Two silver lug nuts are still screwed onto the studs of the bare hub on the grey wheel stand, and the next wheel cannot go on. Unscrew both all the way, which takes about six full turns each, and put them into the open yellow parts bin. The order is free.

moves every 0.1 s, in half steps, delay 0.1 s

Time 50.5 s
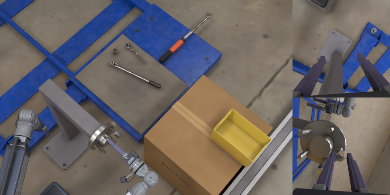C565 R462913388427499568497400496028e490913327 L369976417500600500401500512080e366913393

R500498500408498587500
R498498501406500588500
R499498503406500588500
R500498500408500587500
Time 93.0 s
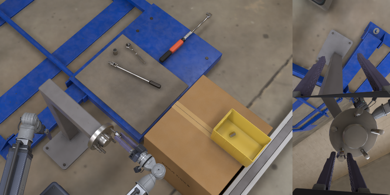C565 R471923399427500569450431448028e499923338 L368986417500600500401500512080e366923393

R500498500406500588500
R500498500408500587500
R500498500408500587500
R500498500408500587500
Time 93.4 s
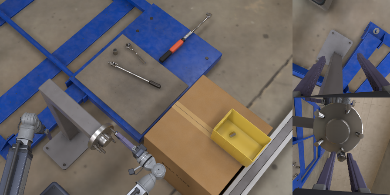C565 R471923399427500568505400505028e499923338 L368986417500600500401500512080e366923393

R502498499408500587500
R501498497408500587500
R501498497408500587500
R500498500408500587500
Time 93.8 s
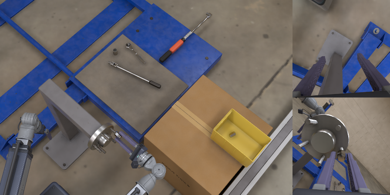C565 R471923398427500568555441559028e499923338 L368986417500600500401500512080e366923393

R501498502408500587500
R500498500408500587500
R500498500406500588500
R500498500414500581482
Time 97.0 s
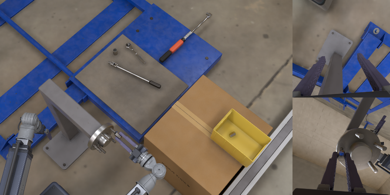C565 R471923398427500568440546435019e499923338 L368986417500600500401500512080e366923393

R500498500594500412500
R500498500588500418515
R500498500560500445509
R500498500527502476500
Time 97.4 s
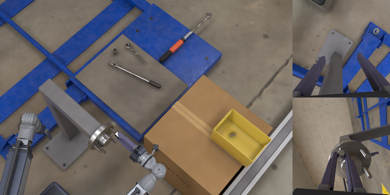C565 R471923398427500568483597481019e499923338 L368986417500600500401500512080e366923393

R499500498506500494500
hold
R500500500500500500500
hold
hold
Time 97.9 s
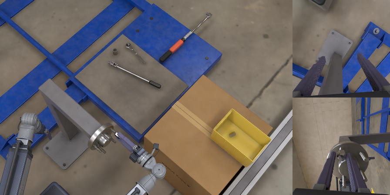C565 R471923398427500568488598487028e499923338 L368986417500600500401500512080e366923393

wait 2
R501498497465500534500
R502498499429500567500
R502500499411500584500
R500500500410500586500
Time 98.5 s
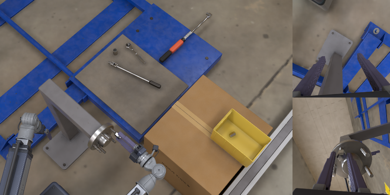C565 R471923398427500568468588466028e499923338 L368986417500600500401500512080e366923393

R500500500406500588500
R500500500406500588500
R500500500408500587500
R500498500408500587500
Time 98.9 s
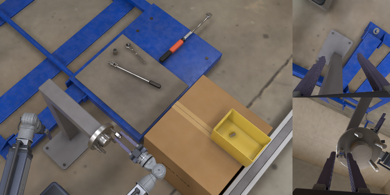C565 R471923398427500569433521429028e499923338 L368986417500600500401500512080e366923393

R500498500406500588500
R500500500408500587500
R500500500408500587500
R500498500408500587500
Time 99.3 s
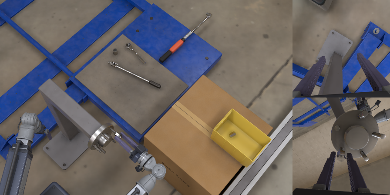C565 R471923398427500569445439442028e499923338 L368986417500600500401500512080e366923393

R500498500408500587500
R499498498406500588500
R499498498408500587500
R502498499408500587500
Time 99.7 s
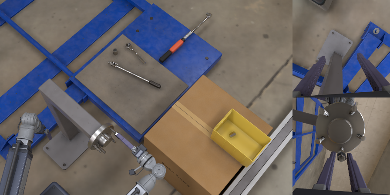C565 R471924398427500568497400497028e499923338 L368986417500600500401500512080e366923393

R502498499408500587500
R500498500408500587500
R499498498408500587500
R500498500406500588500
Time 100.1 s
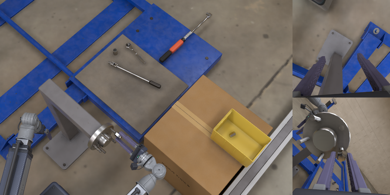C565 R471923398427500568550432554028e499923338 L368986417500600500401500512080e366923393

R500498500408500587500
R501498502408500587500
R500498500408500587500
R500498500414502581482
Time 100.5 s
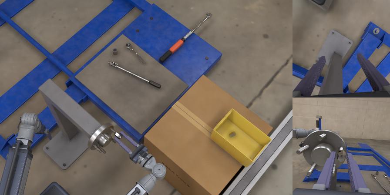C565 R471923398427500568567513573028e499923338 L368986417500600500401500512080e366923393

R499498498443502555500
R500498500476500522500
hold
hold
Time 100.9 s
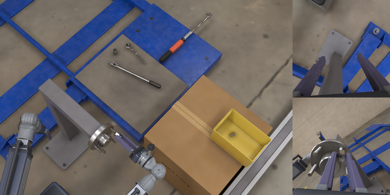C565 R471923398427500568553564556020e499923338 L368986417500600500401500512080e366923393

hold
R499498498506500494500
R499498498536500468500
R501498497568500436500
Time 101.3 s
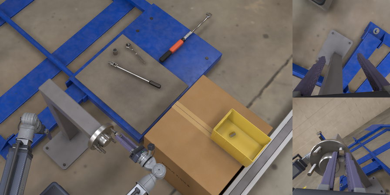C565 R471923398427500568554561558019e499923338 L368986417500600500401500512080e366923393

R501498497590500417500
R501498497592500413500
R501498497592500413500
R501498497594500412500
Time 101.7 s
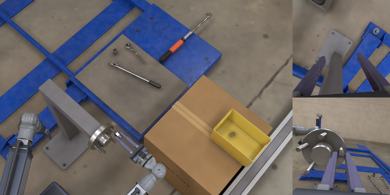C565 R471923398427500568568485572019e499923338 L368986417500600500401500512080e366923393

R501498497594500412500
R501498497594500412500
R501498497594500412500
R501500497592500413500
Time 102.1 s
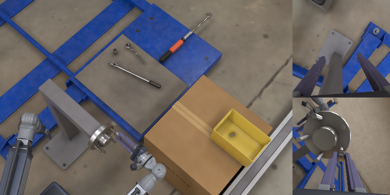C565 R471923398427500568535415538019e499923338 L368986417500600500401500512080e366923393

R501500497592500413500
R501500497594500412500
R502500496592500413500
R502500496594500412500
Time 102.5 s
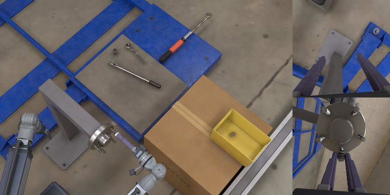C565 R471923398427500568478405477019e499923338 L368986417500600500401500512080e366923393

R502500496592500413500
R504500495594500412500
R504500495594500412500
R504500495594500412500
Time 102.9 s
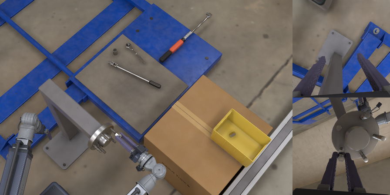C565 R471923398427500568437463432019e499923338 L368986417500600500401500512080e366923393

R504498495594500412500
R504498495594500412500
R504498495594500412500
R504498495594502412500
